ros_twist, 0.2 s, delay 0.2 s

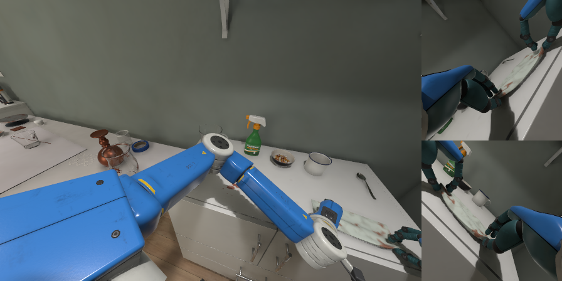R 560 -321 128, 46 20 -87, 79 35 50, 13, tips 15 33 124, 21 59 126, 4 62 125. L 542 -139 126, 49 -10 -87, -85 18 -50, 14, tips 15 -33 124, 21 -61 126, 4 -62 125. Base. Head 33 35. Camera 127 46 612, 69 45 -57, 55 -84 0

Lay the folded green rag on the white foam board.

right_twist: {linear: {x: -0.011, y: -0.004, z: 0.015}, angular: {x: 0.00, y: 0.00, z: 0.00}}
right_gripper: {position: 0.029}
right_thumb: {thumb_x: 0.000, thumb_y: 0.000, thumb_z: 0.000}
right_index: {index_x: 0.000, index_y: 0.000, index_z: 0.000}
right_middle: {middle_x: 0.000, middle_y: 0.000, middle_z: 0.000}
left_twist: {linear: {x: -0.010, y: 0.005, z: 0.014}, angular: {x: -0.02, y: 0.04, z: 0.00}}
left_gripper: {position: 0.029}
left_thumb: {thumb_x: 0.000, thumb_y: 0.000, thumb_z: 0.000}
left_index: {index_x: 0.000, index_y: 0.000, index_z: 0.000}
left_middle: {middle_x: 0.000, middle_y: 0.000, middle_z: 0.000}
cmd_vel: {linear: {x: 0.000, y: 0.000}, angular: {z: 0.00}}
head: {pan: 0.00, tilt: 0.00}
